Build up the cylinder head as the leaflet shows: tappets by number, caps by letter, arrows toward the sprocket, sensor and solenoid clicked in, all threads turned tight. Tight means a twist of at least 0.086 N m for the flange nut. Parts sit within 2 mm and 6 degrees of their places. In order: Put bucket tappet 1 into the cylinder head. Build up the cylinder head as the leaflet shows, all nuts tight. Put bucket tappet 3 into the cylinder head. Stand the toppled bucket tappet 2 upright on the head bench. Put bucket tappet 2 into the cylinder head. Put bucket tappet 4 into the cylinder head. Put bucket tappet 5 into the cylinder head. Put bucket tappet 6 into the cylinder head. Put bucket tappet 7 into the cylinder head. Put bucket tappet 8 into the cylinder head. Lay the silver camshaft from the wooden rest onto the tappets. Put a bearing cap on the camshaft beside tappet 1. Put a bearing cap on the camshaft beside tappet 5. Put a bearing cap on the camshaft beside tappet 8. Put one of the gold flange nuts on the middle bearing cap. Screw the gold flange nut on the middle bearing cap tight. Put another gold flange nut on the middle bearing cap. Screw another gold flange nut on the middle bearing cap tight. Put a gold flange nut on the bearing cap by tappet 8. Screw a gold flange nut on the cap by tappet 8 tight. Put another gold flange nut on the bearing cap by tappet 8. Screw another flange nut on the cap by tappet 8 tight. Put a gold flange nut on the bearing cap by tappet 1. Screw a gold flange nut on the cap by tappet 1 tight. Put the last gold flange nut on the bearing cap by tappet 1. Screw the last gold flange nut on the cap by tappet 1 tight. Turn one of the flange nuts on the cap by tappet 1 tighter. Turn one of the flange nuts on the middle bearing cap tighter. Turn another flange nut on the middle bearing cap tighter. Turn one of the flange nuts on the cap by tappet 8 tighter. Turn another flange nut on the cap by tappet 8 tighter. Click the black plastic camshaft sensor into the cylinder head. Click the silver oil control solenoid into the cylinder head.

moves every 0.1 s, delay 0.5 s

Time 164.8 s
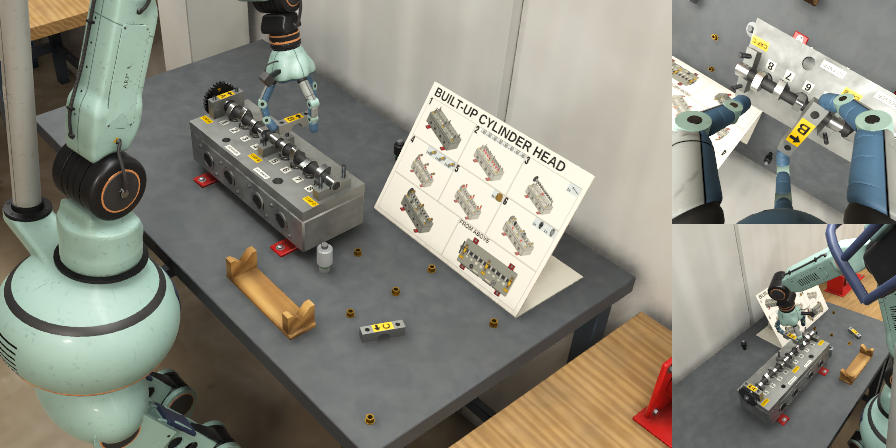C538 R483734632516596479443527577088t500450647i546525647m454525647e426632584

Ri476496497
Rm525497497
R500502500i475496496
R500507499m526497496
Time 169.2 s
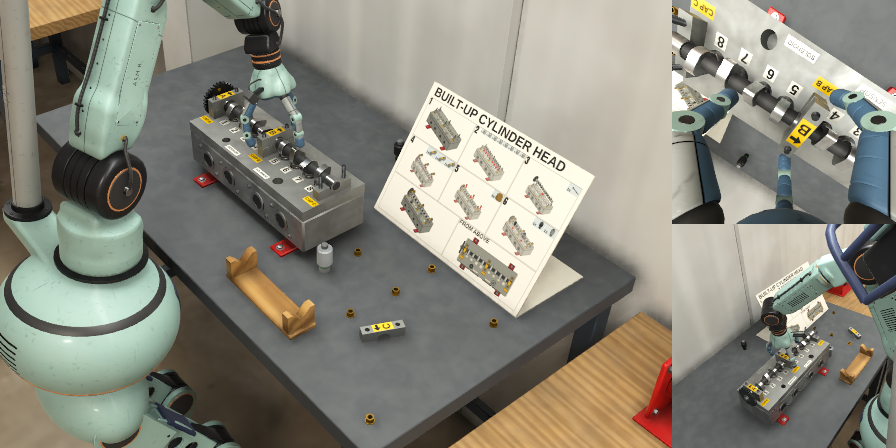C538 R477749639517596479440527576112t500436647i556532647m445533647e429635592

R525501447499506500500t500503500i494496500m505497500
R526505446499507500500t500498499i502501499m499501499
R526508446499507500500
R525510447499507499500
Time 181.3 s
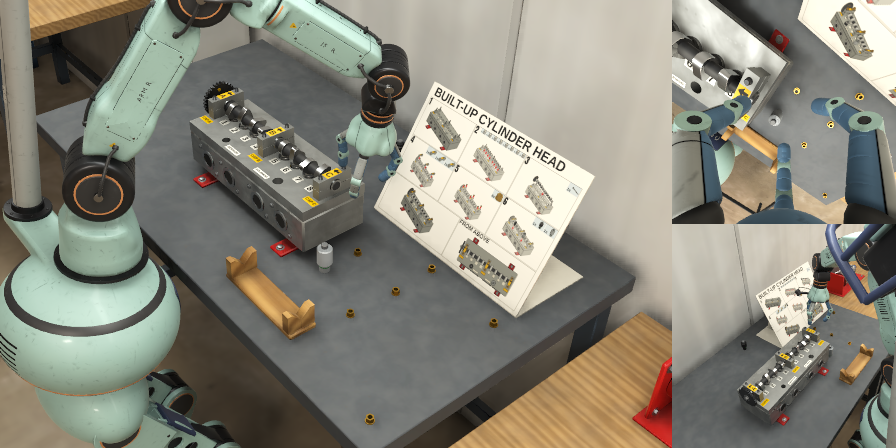C538 R522747592485598514570520432066t500454647i533519647m467519647e454642575

R532517474497491496500t500513500i495497500m505497500
R531517475498492496500t500503499i495497498m505497498
R531518475498492496500t500505497i490494496m510494496
R530518475498491496500t500503499i497498499m503498499
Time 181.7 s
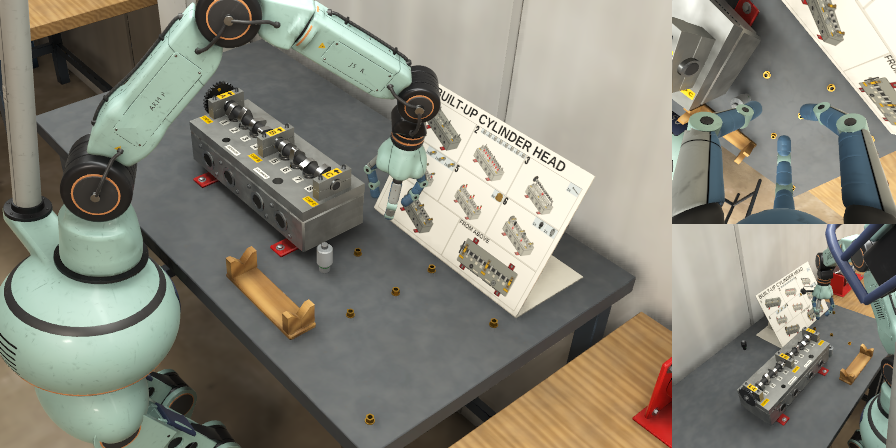C538 R534753582488599509579515440041t500467647i522513647m478513647e465650572

R530518475498492496500t500508499i495497498m505497498
R531519474498492496500t500509497i493496496m507496496
R530519476498493497500t500499501i504502502m496502502
R530520476499494497500t500496502
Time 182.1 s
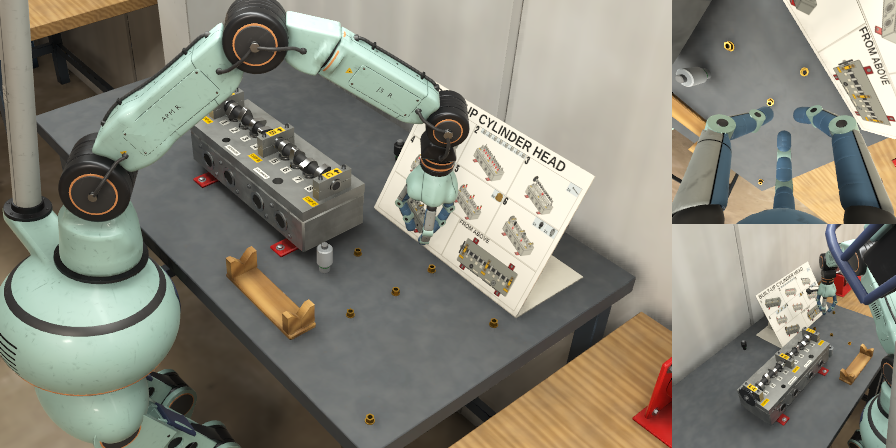C538 R548761570492600505587509451024t500477646i516509645m484509646e475660568

R529521476499494497500
R528521477499495497500
R525520480499497497500
R520519484499498498500
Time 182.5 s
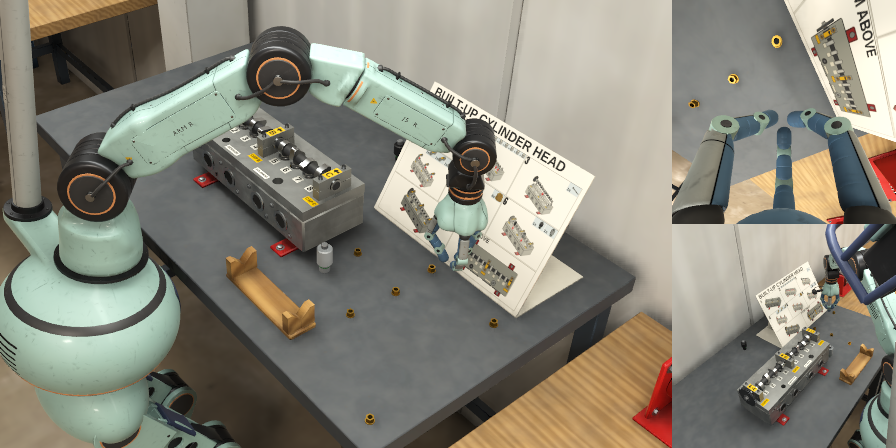C538 R562769559496600501592504462009t500485644i510506643m490506643e484672563

R513516489
R508512494
R504506498
hold
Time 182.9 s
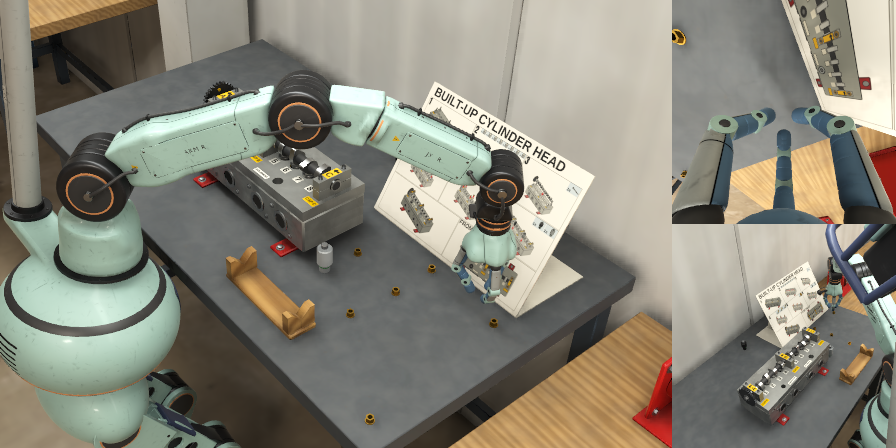C538 R574778549499600500595501468023t500480647i517509647m483510647e492689558

hold
hold
R500507499t500503499i497498499m503498499
R500514499t500506498i493496497m507496497
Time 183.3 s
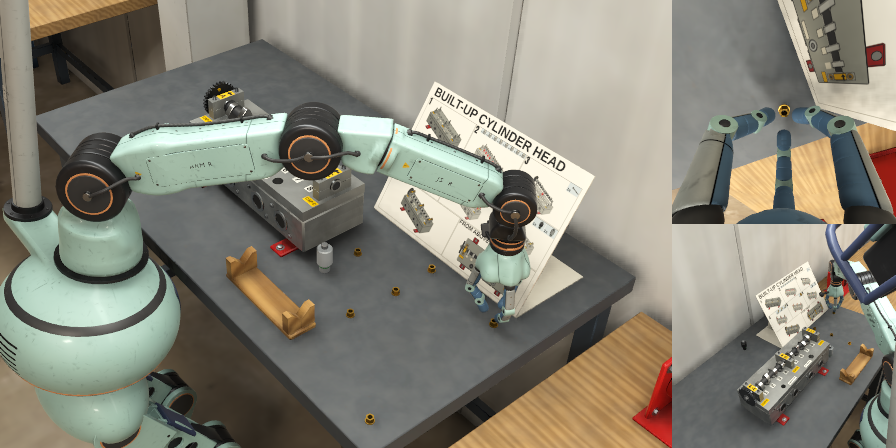C538 R578783546500600500595500469024t500480647i517510647m483510647e495698555

R500515499t500502499i497499499m503499499
R500512500t500499501i501501501m499501501
R500507500
hold
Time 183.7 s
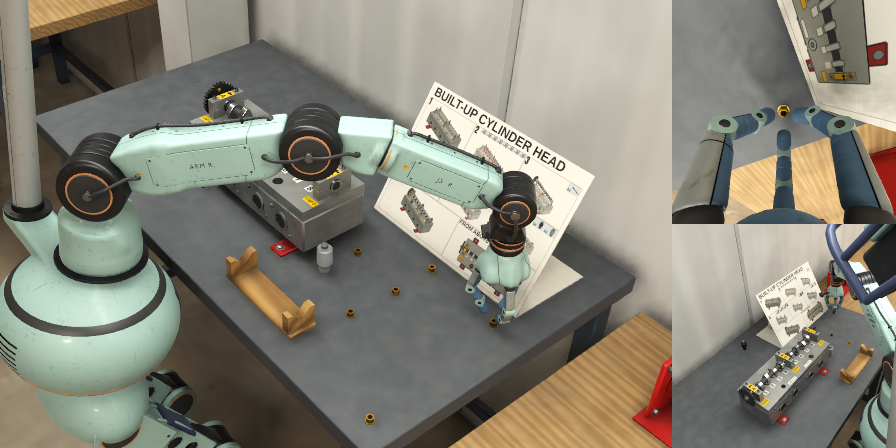C538 R578785546500600500595500469023t500480647i517509647m483510647e495699555

hold
Rt500505500i496498500m504497500
hold
Rt500506500i495497500m505497500
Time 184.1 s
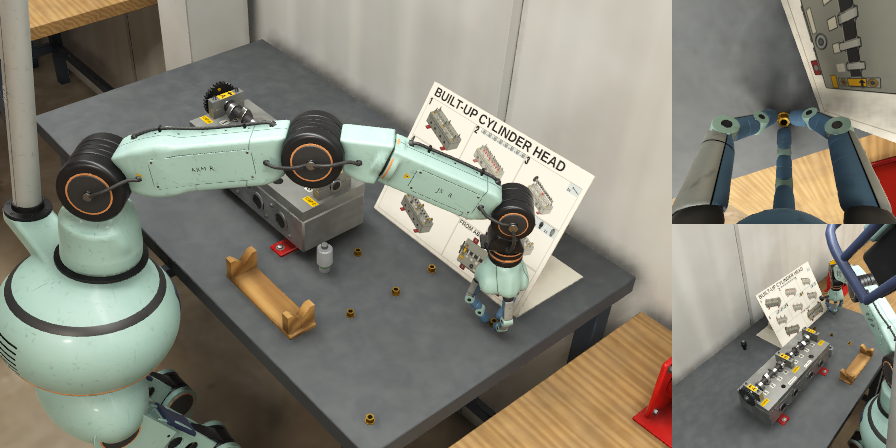C538 R578790546500600500595500469019t500482646i515509646m485509646e495702555

Rt500505500i495497500m505497500
Rt500503500i495497500m505497500
Rt500503498i496498497m504498497
Rt500506496i492495494m508496494
Rt500507496i491495494m509495494
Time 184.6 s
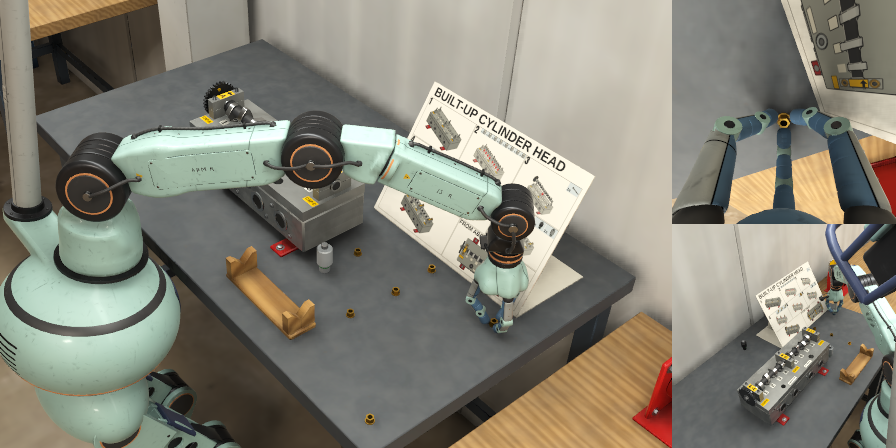C538 R578790546500600500595500469013t500486647i513507647m487507647e495702555

Ri492495495
Rm508496496
hold
hold
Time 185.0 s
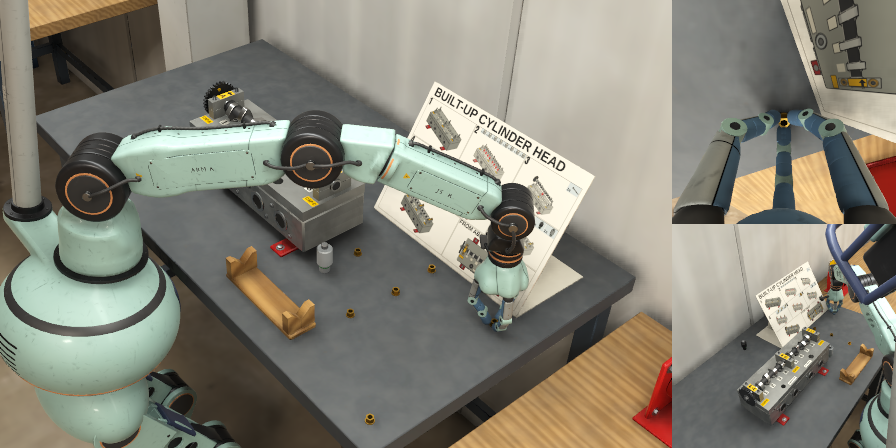C538 R578790546500600500595500469010t500487647i511506647m489506647e495702555

R498488501
R495475504500499500500
R485466514500494500500
R473462524500487500500
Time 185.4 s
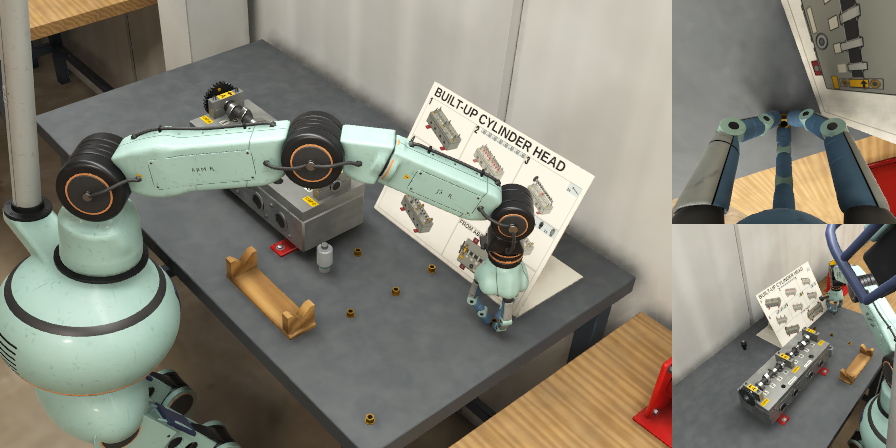C538 R578790546500600500595500469008t500488646i511506646m489506646e495702555

R465463529500477500500
R460465533500468501500
R458469535500462501500
R458472536500458501500
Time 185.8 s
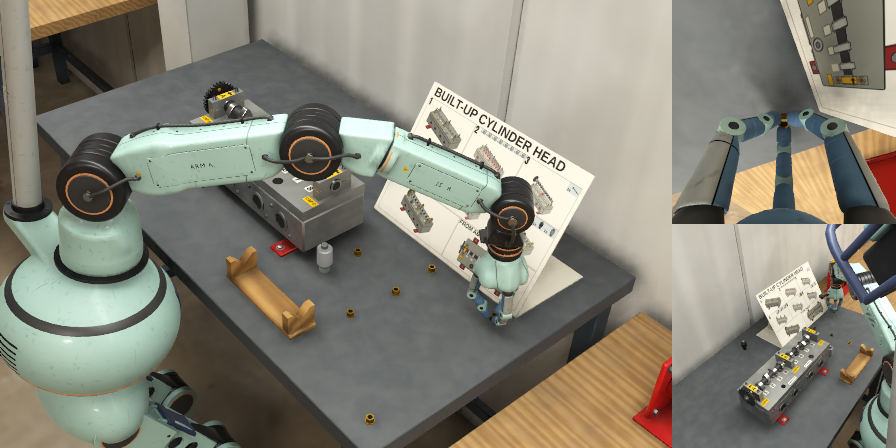C538 R576783547500600500596500471008t500488646i511506646m490506646e493690557

R460476534499457501500
R463479533499457501500
R464481532500456502500
R464482531500455502500
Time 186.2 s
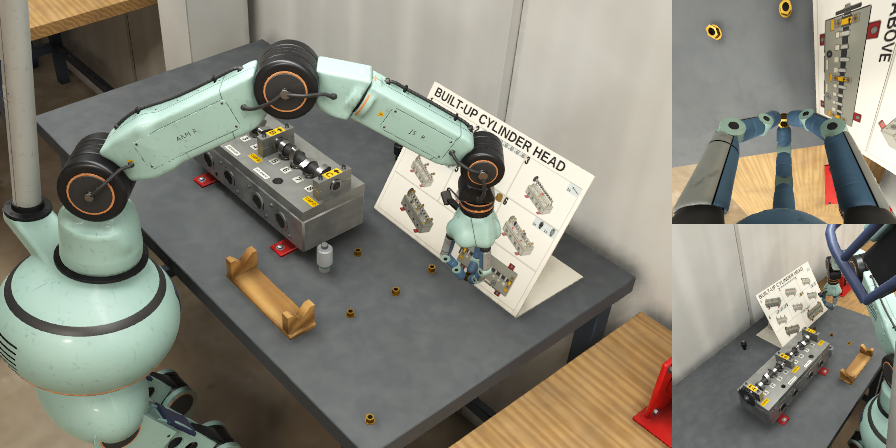C538 R561767560501600500600499510008t500488646i511506646m490506646e479665566

R465483530500456501500
R467484529500457501500
R467485529500456501500
R467486528500456501500
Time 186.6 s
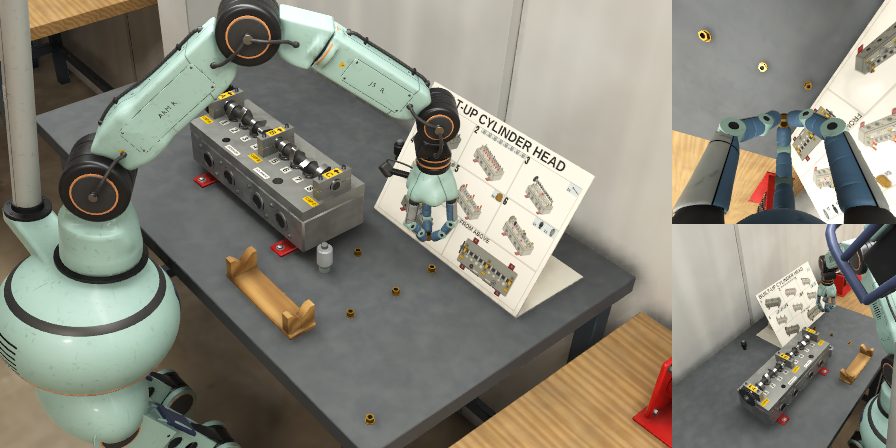C538 R543757575501600500574499568008t500488646i511506646m490506646e465650573

R467486528500457501500
R467487528500457500500
R466487529500456500500
R466488529500457501500i493496496m507495496
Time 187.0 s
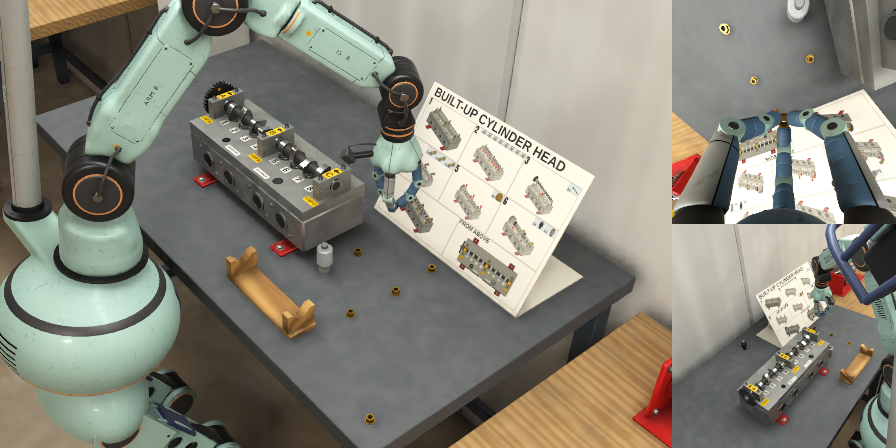C538 R528749588501600500515500599008t500488646i511506646m490506646e452641577

R465489531500457501500
R464490531500457500500
R462490532500456500500
R460490534500457501500
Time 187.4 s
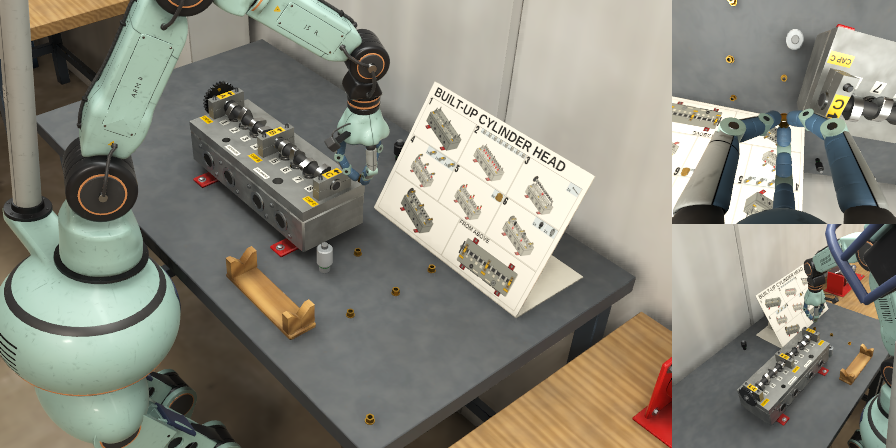C538 R513743600501600500450501587008t500488646i511506646m490506646e439635578

R457492537500458501500
R455496539500460501500
R455502538500467501500
R460508534501478501500
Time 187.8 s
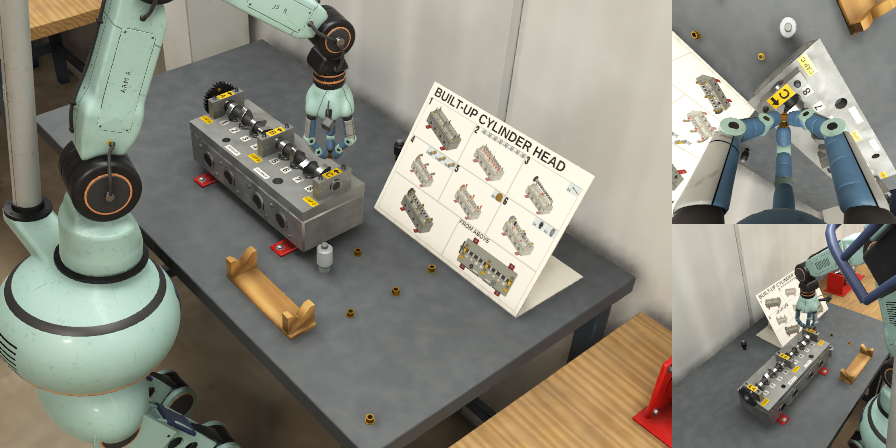C538 R497738614501600500407501537009t500488646i511506646m489506646e429631578

R473514523501490501500
R487517512
R495512505
hold
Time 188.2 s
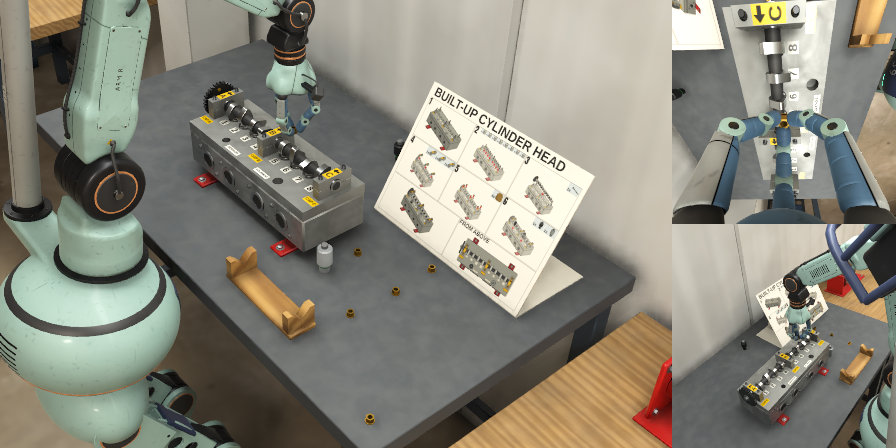C538 R478736630501600499403501476009t500488646i511506646m489506646e423630578

hold
hold
R501504500
R501508499
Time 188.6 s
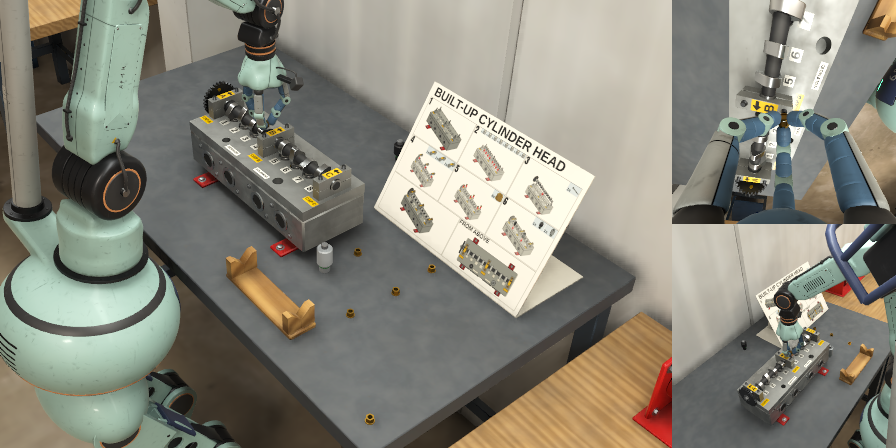C538 R468742638501600500407500462009t500488646i511506646m489506646e423631581

R500509499
R500507500
R500504500
hold
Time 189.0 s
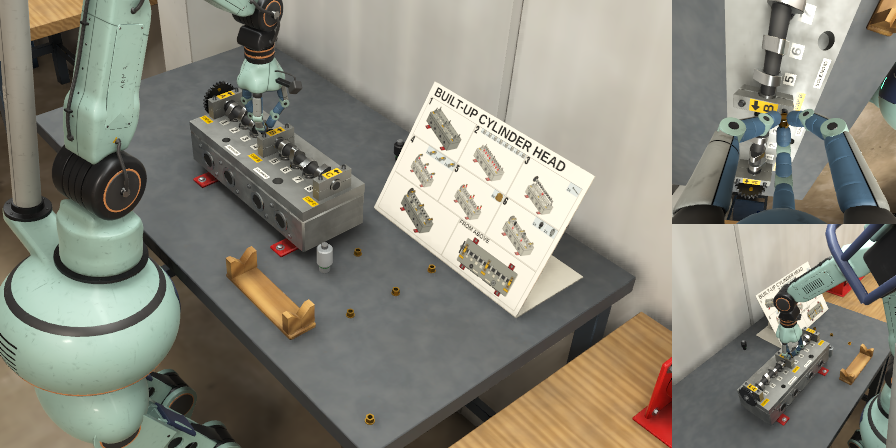C538 R468742639500600500407500463009t500488646i511506646m489506646e424631581

hold
R500500500500524500500t500508496i491494495m510494494
R500499501500549500500i491493495m511494494
R500499501500557500500
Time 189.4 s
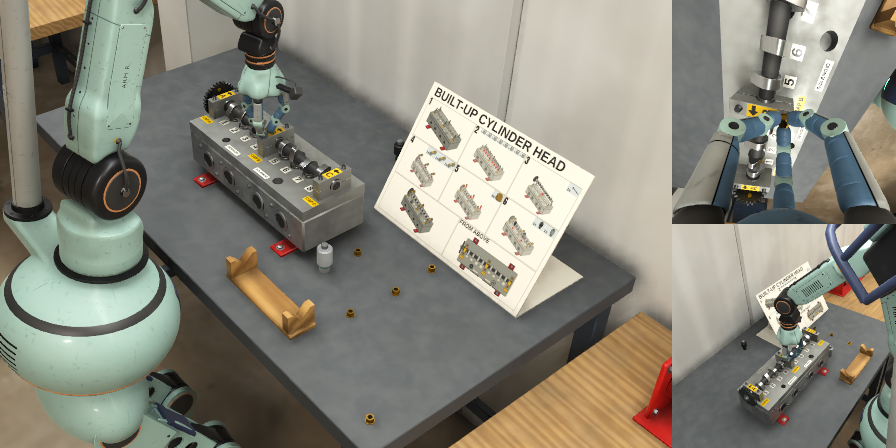C538 R468745638500600500407500463009t500488646i511507646m489506646e425631583

R500500500501559500500i490494495
R500500500501558501500i489495494m509493495
R500499500500558501500
R500500500500559501500
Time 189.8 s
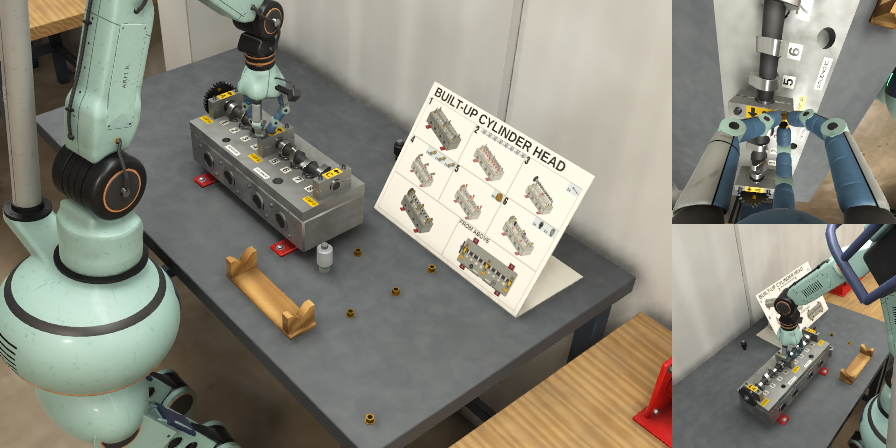C538 R468745638500600500401500487008t500488646i511506646m490506646e425631583

R500500500500557500500
R500499500500558500500
R500500500500558501500
R500500500500559501500
